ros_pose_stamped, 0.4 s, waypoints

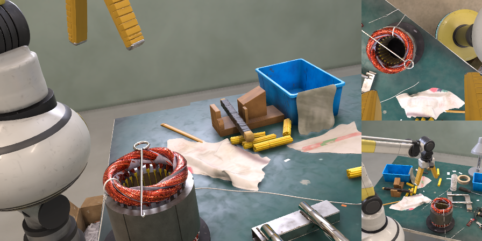R 41 -375 365, 0 0 -100, -5 100 0, 111. Camera -391 -942 543, 64 63 -43, 64 -76 -15
pose: {position: {x: 0.0414, y: -0.3748, z: 0.3648}, orientation: {x: -0.023, y: 1.000, z: 0.000, w: 0.000}}
gripper: {position: 0.1107}

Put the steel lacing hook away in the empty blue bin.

pose: {position: {x: 0.0058, y: -0.4342, z: 0.2844}, orientation: {x: -0.244, y: 0.970, z: -0.001, w: 0.000}}
gripper: {position: 0.0445}
